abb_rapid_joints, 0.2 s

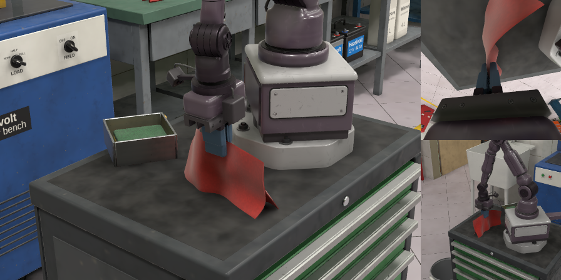R joints -44 30 7 136 -10 19 105, 160 200 958, -6 -6 -100, -70 -71 9, 2. Camera 262 1233 1426, -8 -91 -40, -100 9 -1
MoveAbsJ [-44.2,30.4,7.2,136.0,-9.7,19.2,104.6], vmax, fine, tool0;
g_MoveTo 2.4;

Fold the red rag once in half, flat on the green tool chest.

MoveAbsJ [-41.0,39.1,10.3,120.4,-9.9,35.8,103.4], vmax, fine, tool0;
g_MoveTo 0.0;
